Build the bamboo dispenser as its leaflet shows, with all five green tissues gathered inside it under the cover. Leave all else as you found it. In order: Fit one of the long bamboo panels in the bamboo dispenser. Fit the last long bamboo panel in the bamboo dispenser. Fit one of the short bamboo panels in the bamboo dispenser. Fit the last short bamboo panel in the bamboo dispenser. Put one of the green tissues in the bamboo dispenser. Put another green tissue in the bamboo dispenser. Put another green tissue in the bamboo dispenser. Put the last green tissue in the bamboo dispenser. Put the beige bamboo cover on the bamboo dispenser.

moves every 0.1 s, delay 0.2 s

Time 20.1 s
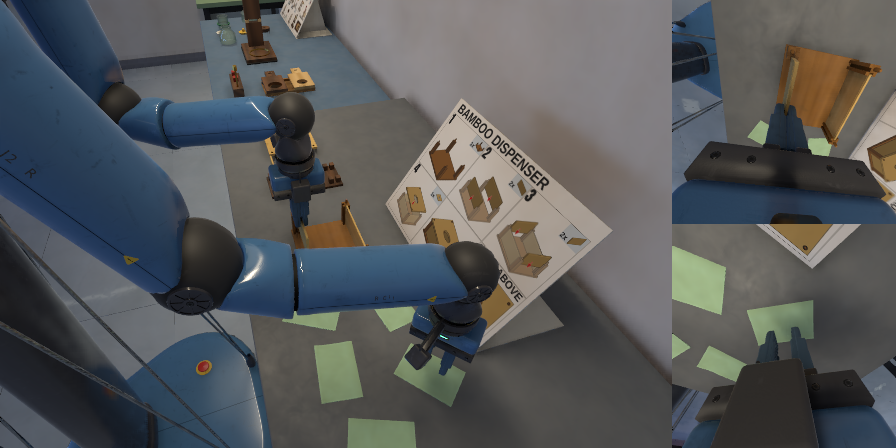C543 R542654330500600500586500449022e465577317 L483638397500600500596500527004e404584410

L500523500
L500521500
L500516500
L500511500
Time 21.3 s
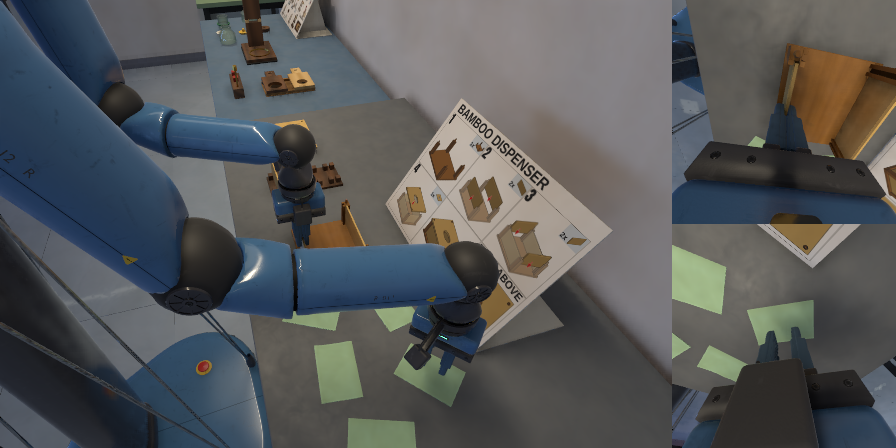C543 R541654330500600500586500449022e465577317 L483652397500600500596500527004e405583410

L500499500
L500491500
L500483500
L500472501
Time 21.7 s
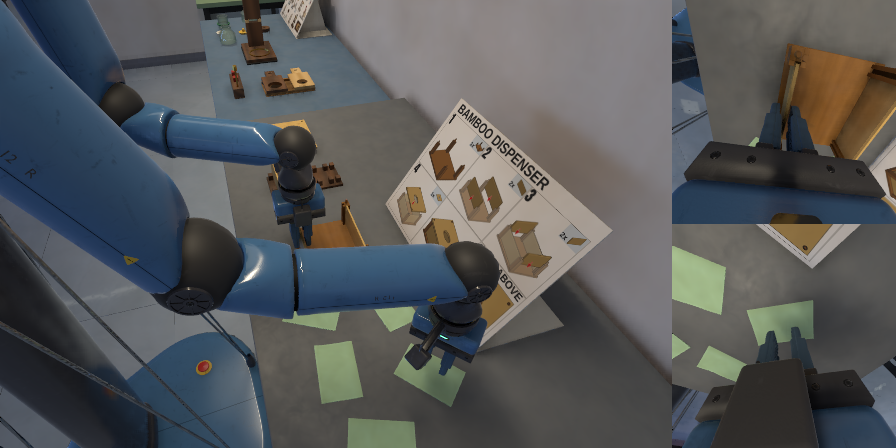C543 R542654330500600500586500449022e465577317 L483653397500600500596500527014e405584410

L499464503500500500512
L498467514
L496476527
L495487540
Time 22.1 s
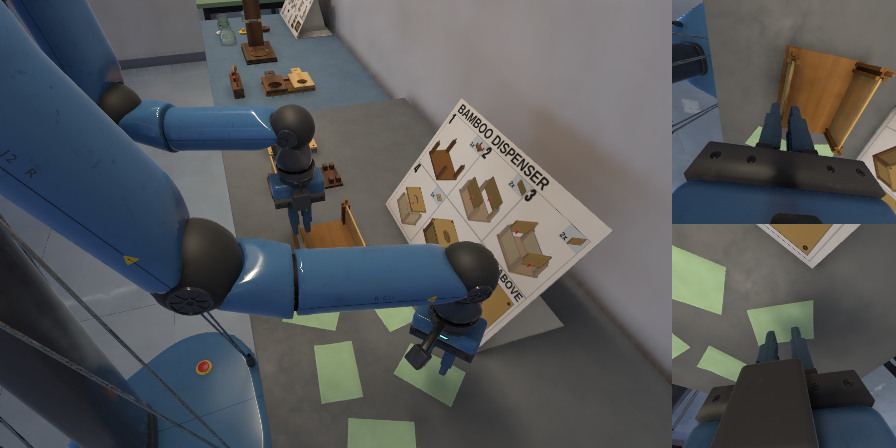C543 R542654330500600500586500449022e465577317 L483641398500600500596500527014e404584411

L493496548500499500500
L492501551
L493503552
L493504552
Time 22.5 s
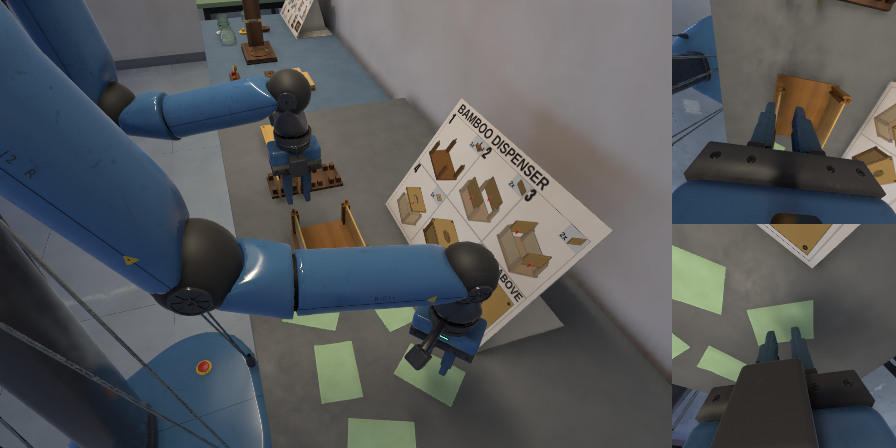C543 R542654330500600500586500449022e465577317 L480634414500600499596500528026e401584413

L493504552501499500500
L493503552
L493504551
L494505544
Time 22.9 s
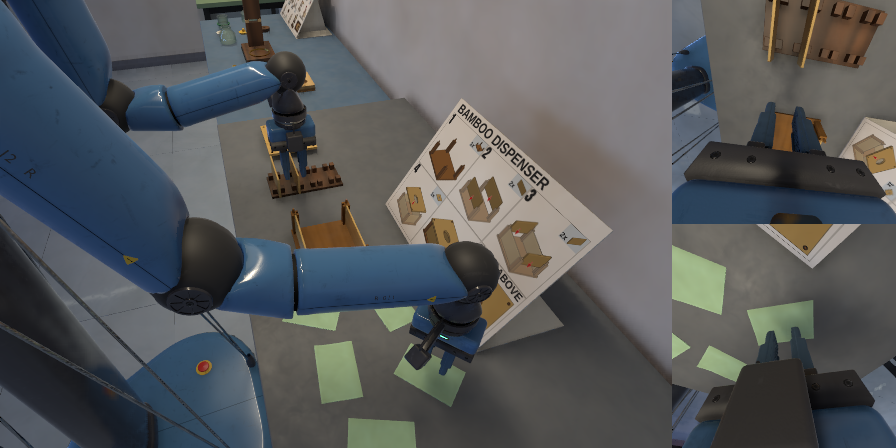C543 R542654330500600500586500449022e465577317 L477636437500600499596500528026e400584415

L496507536
L497509527
L497510518
L499511510501499500500
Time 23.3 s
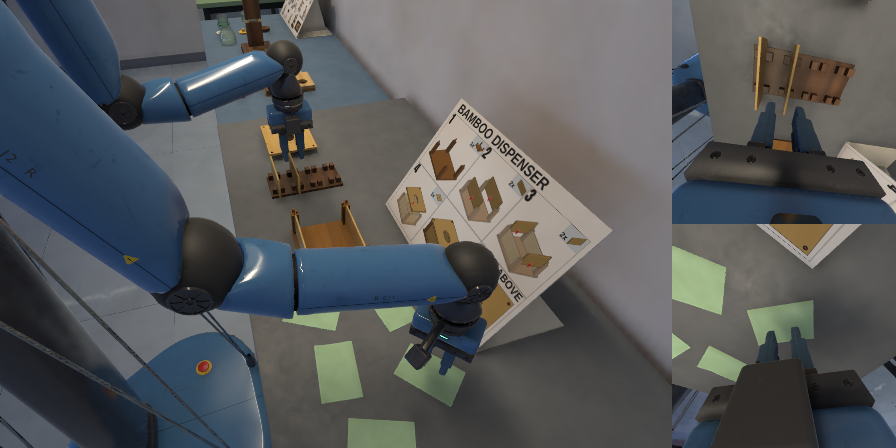C543 R542654330500600500586500449022e465577317 L474638456500600499596500529026e404583419

L500512504
L500508501
hold
hold
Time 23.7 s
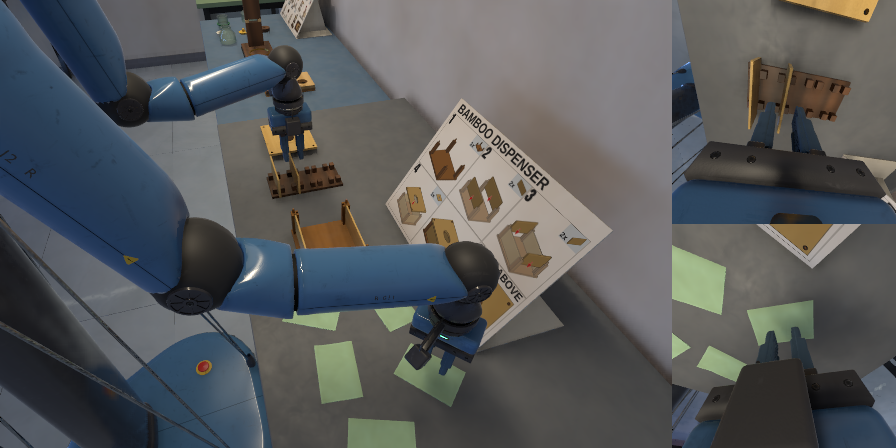C543 R542654330500600500586500449022e465577317 L474643461500600500596500529026e405583420

hold
L499504500
L499509500
L499513500
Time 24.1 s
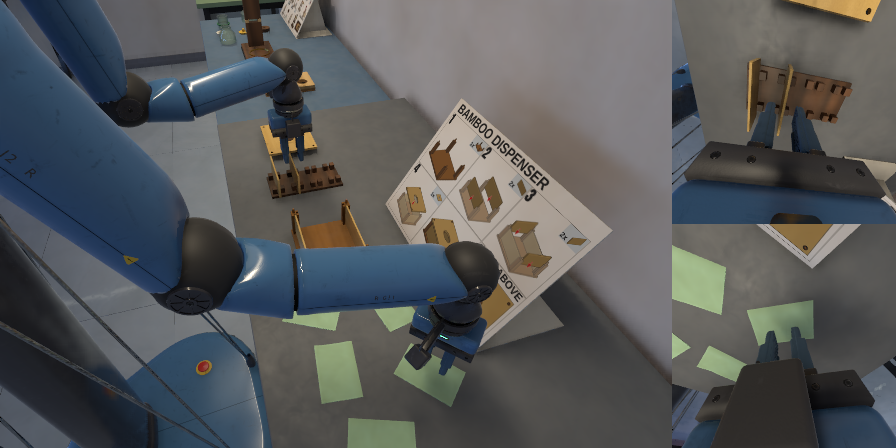C543 R542654330500600500586500449022e465577317 L474644461500600500596500529026e405583420

L500514500
L500513500
L500510500
hold
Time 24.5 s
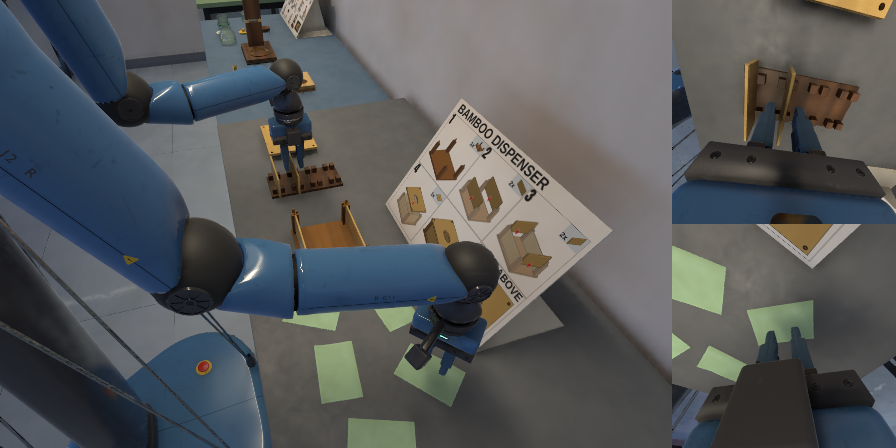C543 R542654330500600500586500449022e465577317 L474650461500600500596500529026e405583420

L499501500
L499500500500500500474
hold
hold
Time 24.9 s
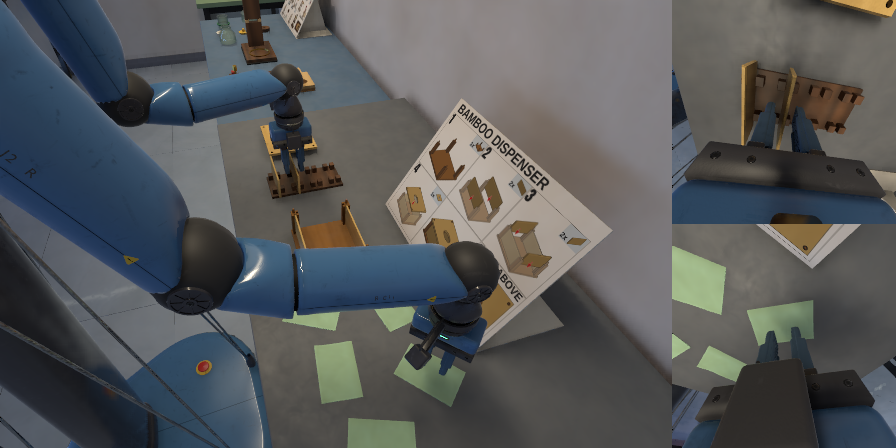C543 R542654330500600500586500449022e465577317 L473652461500600500596500529026e405583420

hold
hold
hold
L500498500
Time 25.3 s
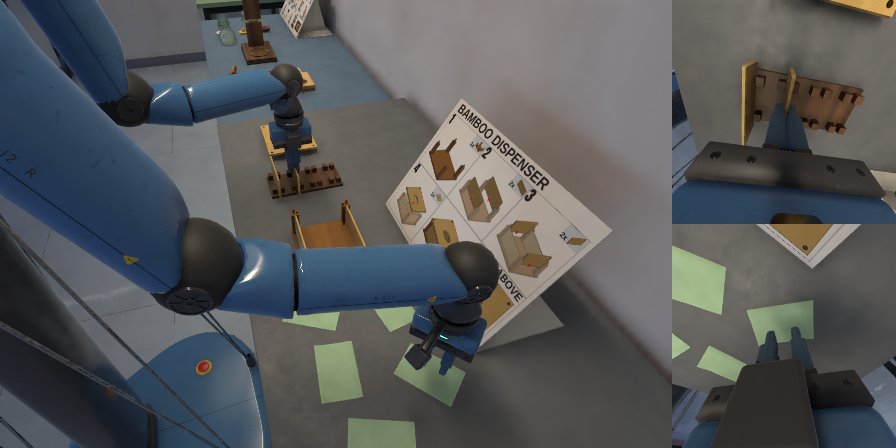C543 R542654330500600500586500449022e465577317 L473652461500600500596500529004e405583420

L500491500
L500483500
L500473500
L500465499
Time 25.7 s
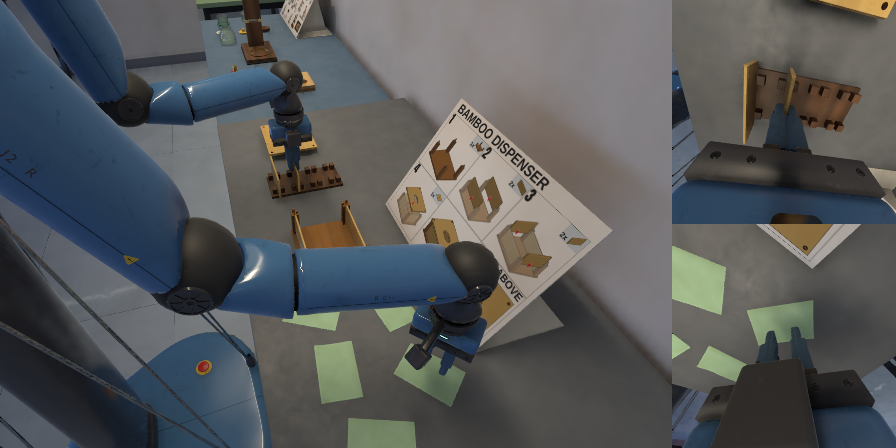C543 R542654330500600500586500449022e465577317 L473649461500600500596500529004e405583420

L501466496500498501500
L503472491500495501500
L507481482500490500500
L510489474499485500500
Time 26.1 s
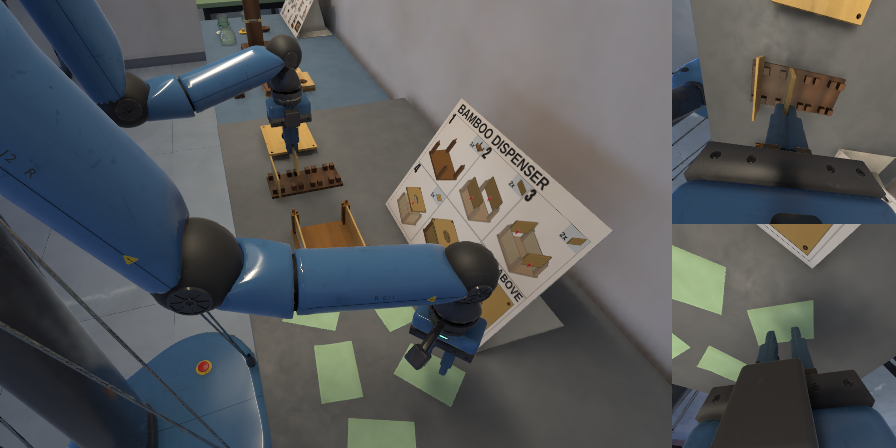C543 R542654330500600500586500449022e465577317 L474635460500600500595500532004e405583420

L511495470499483500500
L511497470500483500500
L511499469500482500500
L511499469499482500500
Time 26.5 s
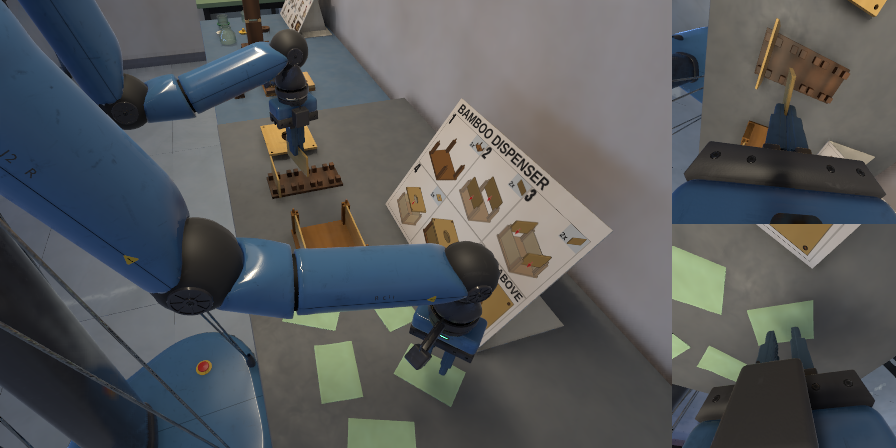C543 R542654330500600500586500449022e465577317 L478631449500600500585500552004e405583418

L511499469499482500500
L511499469500482500500
L511499469500483500500
L511499469499483499500
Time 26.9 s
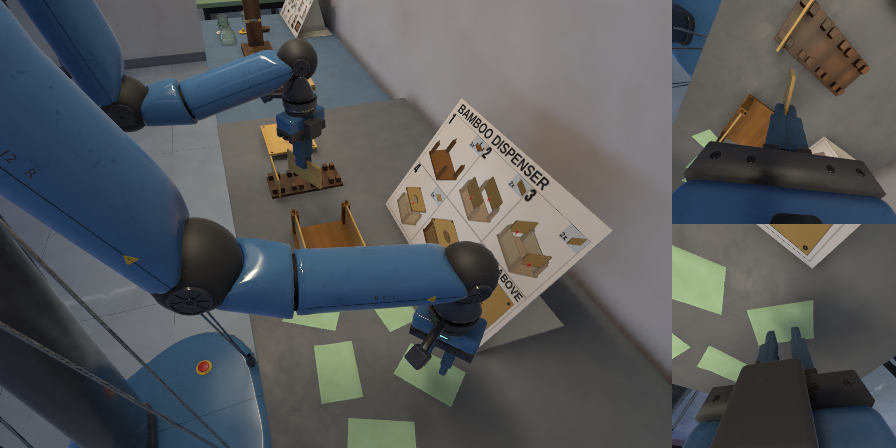C543 R542654330500600500586500449022e465577317 L483631435499600500568500574004e406583416

L511499469499482499500
L511499469500482500500
L511498469500482500500
L511498469499482500500
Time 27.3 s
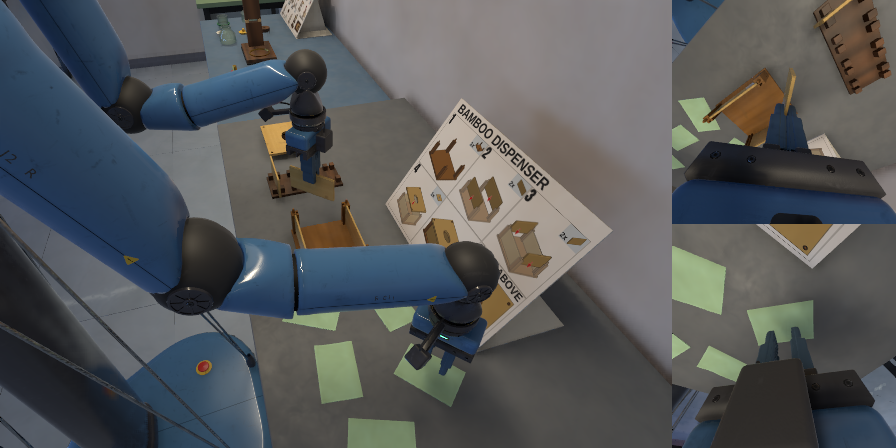C543 R542654330500600500586500449022e465577317 L488630421500600500546500589004e409583414

L511499470499482500500
L512499469500482500500
L511499469500482500500
L511498469500483500500
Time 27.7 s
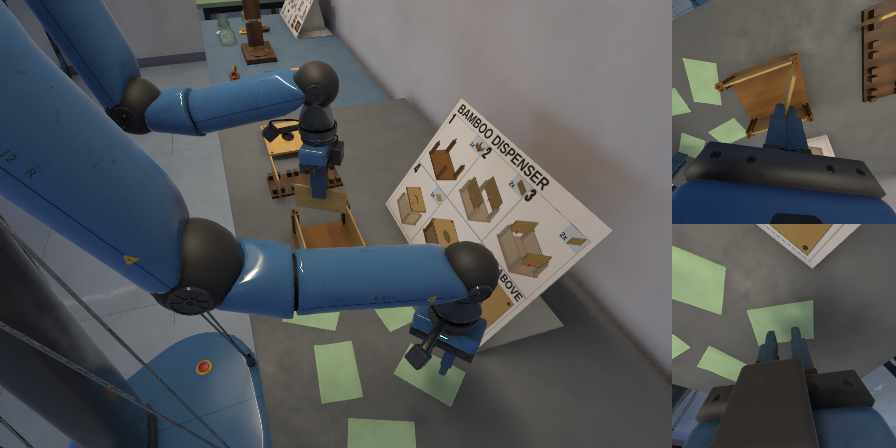C543 R542654330500600500586500449022e465577317 L493630407500600500519500598004e413582412

L510499469499483500500
L511499470499482499500
L510500473500484499500
L508501476500486500500
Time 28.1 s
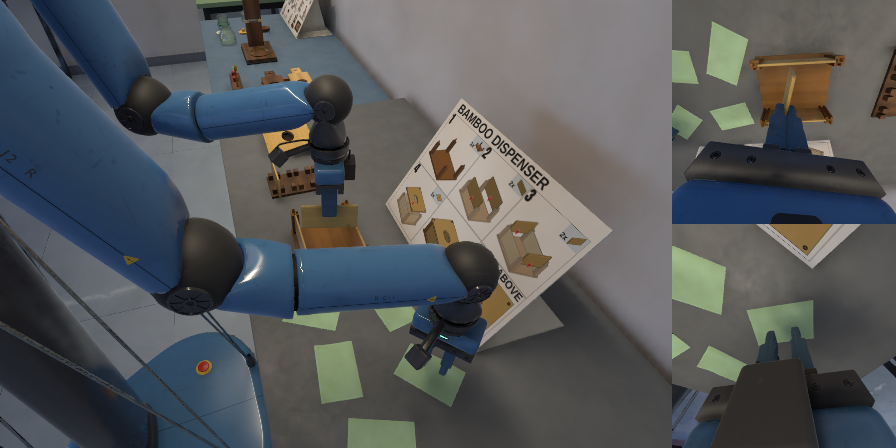C543 R542654330500600500586500449022e465577317 L498630394500600500492500600004e419580408

L506504483499490500500
L503506490499495500500
L501506496500498500500
L501504499
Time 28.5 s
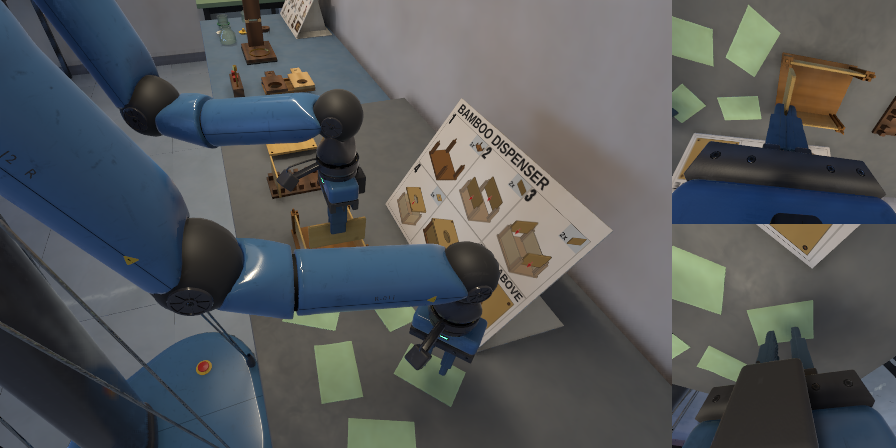C543 R542654330500600500586500449022e465577317 L501631384500600500474500597004e424578404

L500503500
L500502500
hold
L500500500
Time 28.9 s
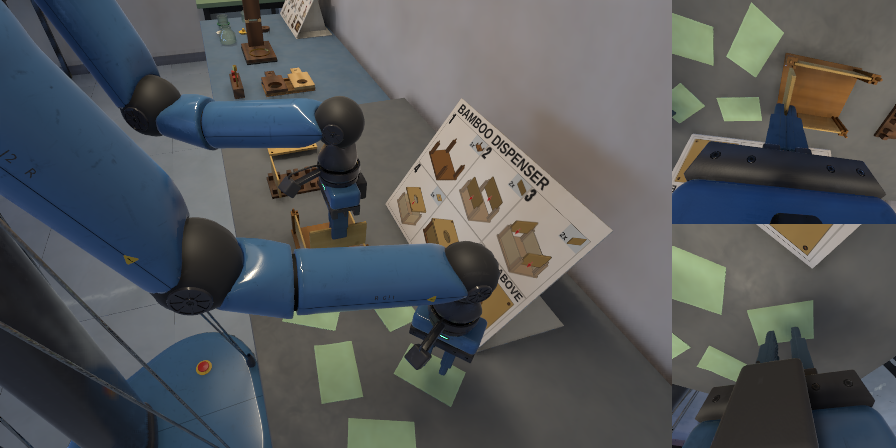C543 R542654330500600500586500449022e465577317 L502633384500600500473500596004e425578404

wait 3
L499503501
L499506501
L499508501
L499508501
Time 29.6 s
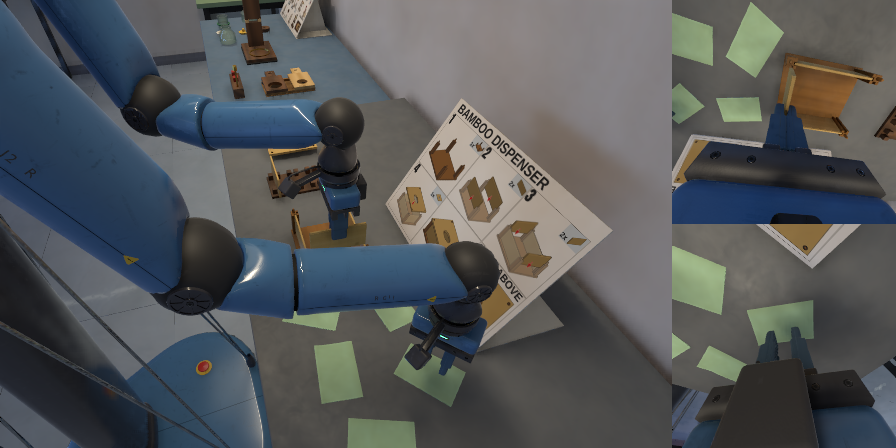C543 R542654330500600500586500449022e465577317 L502634384500600500473500596004e424578404

L499507500
L500507500
L500509500
L500513500
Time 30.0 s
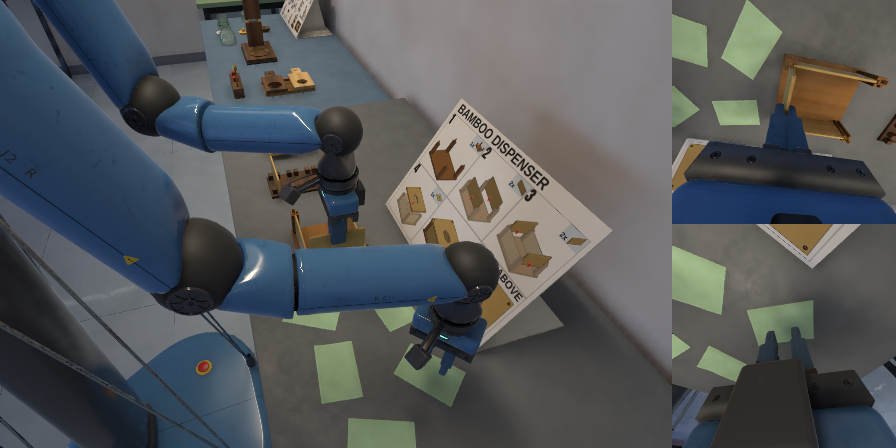C543 R542654330500600500586500449022e465577317 L501637384500600500473500596004e424578404

L500519500
L500523500
L500521500
L500517500
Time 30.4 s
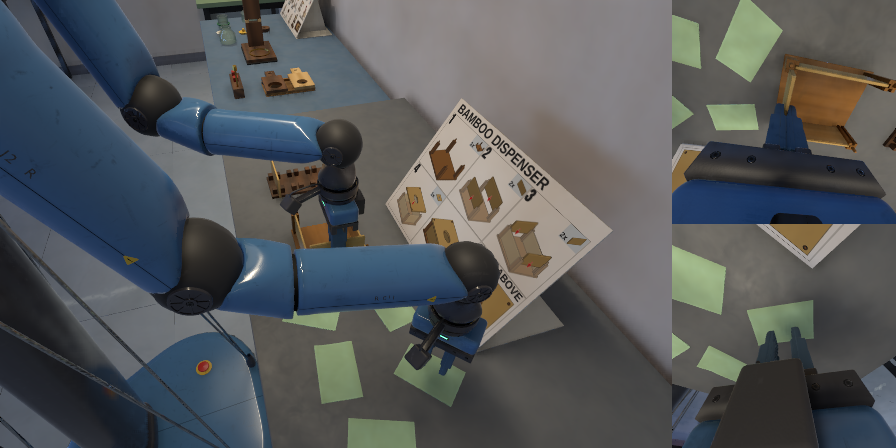C543 R542654330500600500586500449022e465577317 L501644384499600500473500596004e425578404

L499512500
L499508500
hold
hold
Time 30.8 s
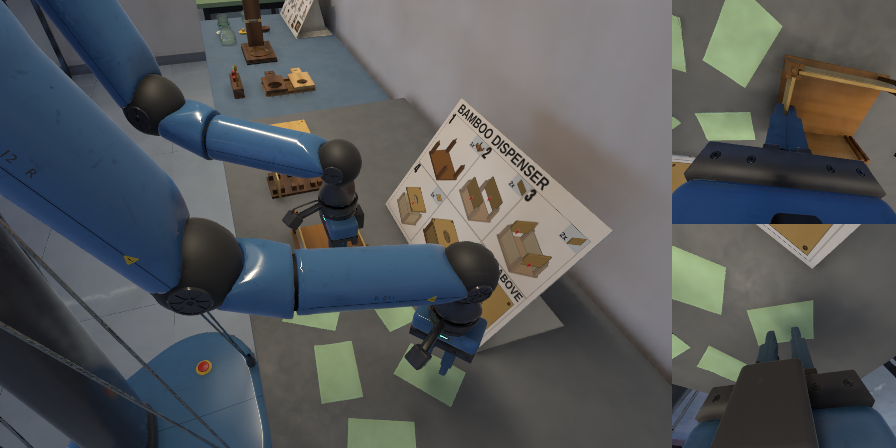C543 R542654330500600500586500449022e465577317 L501652384500600500473500596004e426578404

hold
L500502500500500500514
L500502500500500500510
hold
L500502500
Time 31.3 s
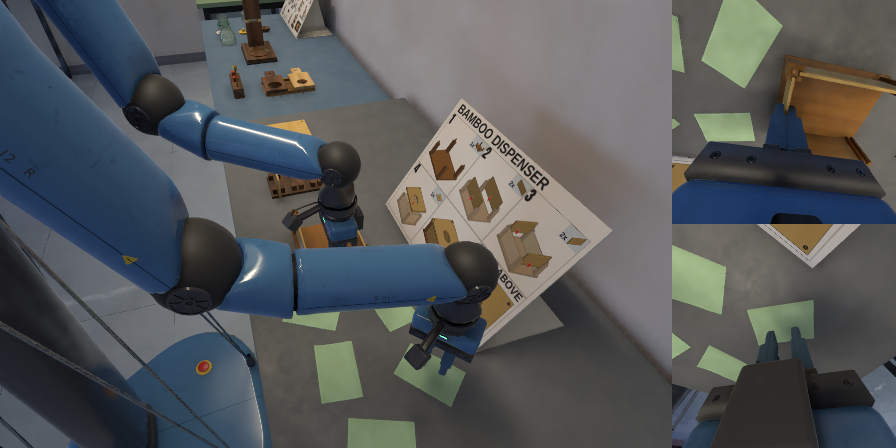C543 R541654330500600500586500449022e465577317 L501652384500600500473500596004e426578404

L500499500
L499491500
L499482500
L499471500
